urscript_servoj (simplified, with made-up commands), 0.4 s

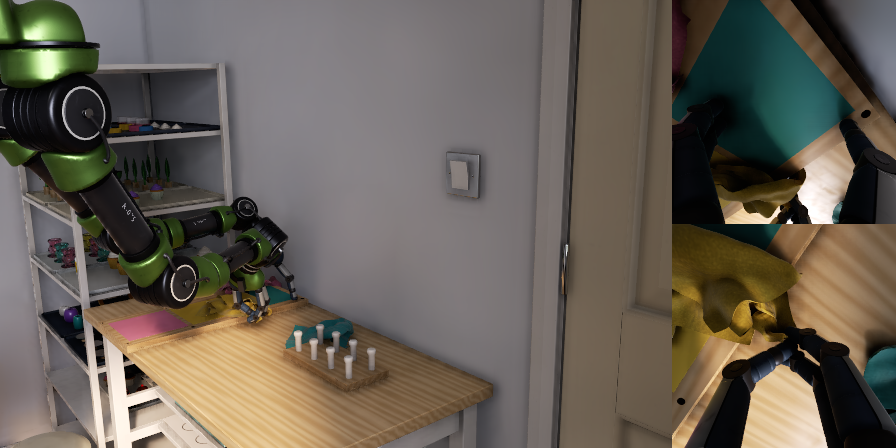R joints -24 25 72 41 -95 71, 573 87 809, 22 15 -96, 67 -74 3, 0, tips 0 6 140, 12 9 150, -12 -7 142. L joints 4 31 63 -146 73 -60, 693 210 810, 0 1 -100, 62 -79 -1, 126, tips 0 72 144, 12 -72 145, -12 -72 145. Torso joints 600. Base. Camera -204 -1303 1383, 59 78 -21, 80 -60 -3
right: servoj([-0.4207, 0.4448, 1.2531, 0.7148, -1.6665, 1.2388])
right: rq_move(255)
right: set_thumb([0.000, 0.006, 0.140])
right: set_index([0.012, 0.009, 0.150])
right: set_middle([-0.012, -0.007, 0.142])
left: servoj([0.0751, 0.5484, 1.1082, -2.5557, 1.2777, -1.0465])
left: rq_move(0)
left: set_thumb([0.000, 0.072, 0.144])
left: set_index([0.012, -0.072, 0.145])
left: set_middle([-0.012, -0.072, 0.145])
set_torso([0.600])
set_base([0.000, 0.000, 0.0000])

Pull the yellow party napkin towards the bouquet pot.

right: servoj([-0.4151, 0.4317, 1.2719, 0.7093, -1.6868, 1.2645])
right: set_thumb([0.000, 0.026, 0.124])
right: set_index([0.012, -0.025, 0.129])
right: set_middle([-0.012, -0.022, 0.131])
left: servoj([0.0822, 0.5463, 1.0615, -2.5408, 1.2425, -1.0852])
left: rq_move(26)
left: set_thumb([0.000, 0.066, 0.146])
left: set_index([0.012, -0.064, 0.147])
left: set_middle([-0.012, -0.064, 0.147])
set_torso([0.599])
set_base([0.000, 0.000, -0.0002])
